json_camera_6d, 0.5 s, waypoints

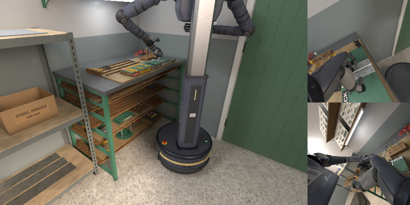R 291 -635 1423, -60 28 -75, -79 -28 54, 45, tips 15 17 124, 21 77 125, 4 77 125, -12 78 122, -27 80 109. L 51 -401 1610, 19 93 32, -59 37 -72, 28, tips 16 -17 107, 16 -77 108, 6 -44 68, -10 -42 59, -22 -40 53. Base. Camera 1314, 1 -89 -46
{"right": {"position": [0.291, -0.635, 1.423], "rotation": [0.060, -0.919, -0.389, -0.795, -0.279, 0.539], "gripper": 0.045, "thumb": [0.015, 0.017, 0.124], "index": [0.021, 0.077, 0.125], "middle": [0.004, 0.077, 0.125], "ring": [-0.012, 0.078, 0.122], "little": [-0.027, 0.080, 0.109]}, "left": {"position": [0.051, -0.401, 1.610], "rotation": [0.784, 0.053, -0.619, -0.591, 0.370, -0.717], "gripper": 0.028, "thumb": [0.016, -0.017, 0.107], "index": [0.016, -0.077, 0.108], "middle": [0.006, -0.044, 0.068], "ring": [-0.010, -0.042, 0.059], "little": [-0.022, -0.040, 0.053]}, "base": [0.000, 0.000, 0.000]}

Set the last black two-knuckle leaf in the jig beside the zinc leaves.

{"right": {"position": [0.290, -0.634, 1.423], "rotation": [0.060, -0.919, -0.389, -0.795, -0.280, 0.539], "gripper": 0.045, "thumb": [0.015, 0.016, 0.124], "index": [0.021, 0.078, 0.126], "middle": [0.004, 0.076, 0.125], "ring": [-0.012, 0.077, 0.122], "little": [-0.027, 0.080, 0.109]}, "left": {"position": [0.017, -0.427, 1.597], "rotation": [0.975, -0.120, -0.187, -0.114, 0.454, -0.884], "gripper": 0.028, "thumb": [0.016, -0.017, 0.107], "index": [0.016, -0.078, 0.107], "middle": [0.006, -0.044, 0.074], "ring": [-0.010, -0.040, 0.066], "little": [-0.021, -0.038, 0.058]}, "base": [0.000, 0.000, 0.000]}
